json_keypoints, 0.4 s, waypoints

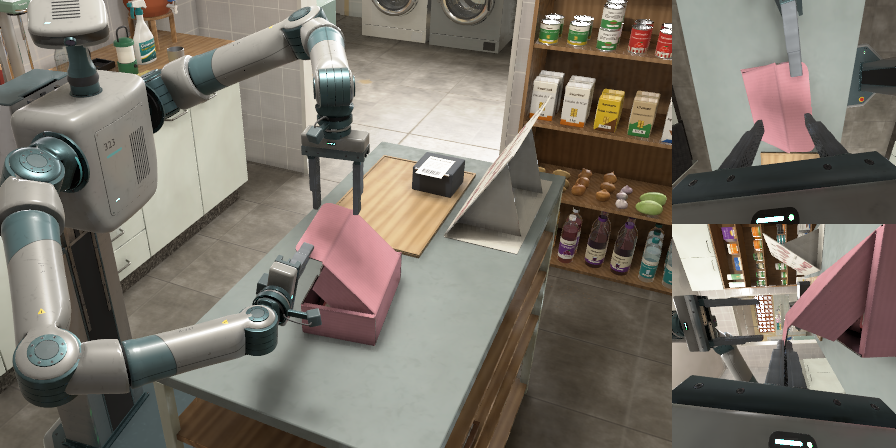R 588 -91 190, -2 100 0, -19 0 -98, 2. L 625 -1 256, 1 0 -100, -100 -2 -1, 76. Base. Camera 1033 -1204 992, -28 81 -52, 95 31 -1
{"right": {"points": [590.2, -211.1, 189.8, 590.2, -91.1, 200.7, 586.0, -91.1, 179.2]}, "left": {"points": [624.5, -1.4, 375.9, 577.4, -1.9, 255.6, 673.1, -0.3, 256.2]}, "base": [0.0, 0.0, 0.000]}

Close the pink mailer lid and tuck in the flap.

{"right": {"points": [589.0, -211.0, 146.4, 580.9, -91.1, 153.9, 593.4, -90.9, 138.3]}, "left": {"points": [622.7, -2.6, 303.2, 576.9, -2.7, 182.4, 672.6, -1.1, 184.0]}}
